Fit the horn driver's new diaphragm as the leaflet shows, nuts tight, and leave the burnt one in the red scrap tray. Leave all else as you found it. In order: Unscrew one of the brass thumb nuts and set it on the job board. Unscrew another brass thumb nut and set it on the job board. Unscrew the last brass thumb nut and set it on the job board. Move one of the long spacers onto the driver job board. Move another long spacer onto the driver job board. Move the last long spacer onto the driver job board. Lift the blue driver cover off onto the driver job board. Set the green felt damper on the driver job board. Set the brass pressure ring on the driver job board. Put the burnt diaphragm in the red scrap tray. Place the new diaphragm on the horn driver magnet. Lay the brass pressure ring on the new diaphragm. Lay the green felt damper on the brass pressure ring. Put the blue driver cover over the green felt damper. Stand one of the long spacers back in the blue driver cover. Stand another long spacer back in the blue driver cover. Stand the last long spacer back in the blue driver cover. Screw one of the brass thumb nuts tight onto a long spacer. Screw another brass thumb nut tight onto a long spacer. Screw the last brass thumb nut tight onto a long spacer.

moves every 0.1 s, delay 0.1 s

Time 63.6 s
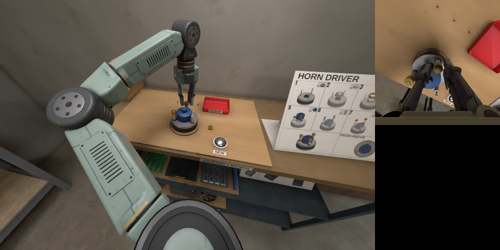C545 R500580369500600500599500516028e441547306

R500500500500555500500e500497498
R501501500500553500500e500497498
R500500500500554500500
R500500500500554500500e499501500
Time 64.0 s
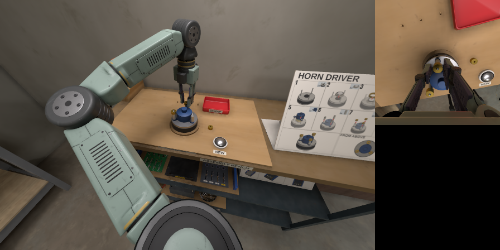C545 R500580369500600500579500439028e441548307

R500500500500555500500
R500499500500553500500e499499498
R500500500500554500500e500497498
R499500500500555500500e500500500
